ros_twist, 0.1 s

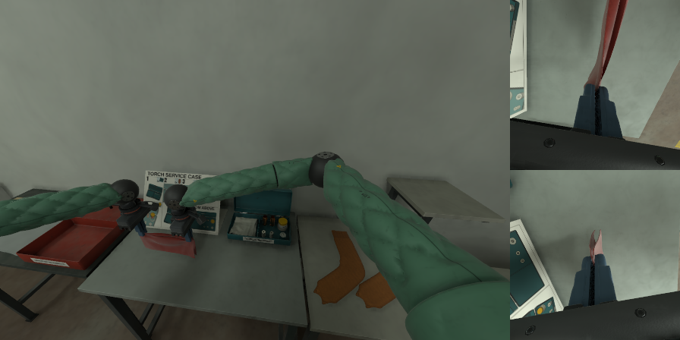R 628 244 142, 0 0 -100, -98 18 0, 3. L 663 445 142, 0 1 -100, -98 18 1, 3. Camera 155 4 718, 87 -4 -49, -4 -100 1

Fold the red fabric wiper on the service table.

right_twist: {linear: {x: -0.002, y: -0.160, z: -0.003}, angular: {x: 0.00, y: 0.00, z: 0.00}}
right_gripper: {position: 0.001}
left_twist: {linear: {x: -0.002, y: -0.152, z: -0.001}, angular: {x: 0.00, y: 0.00, z: 0.00}}
left_gripper: {position: 0.001}
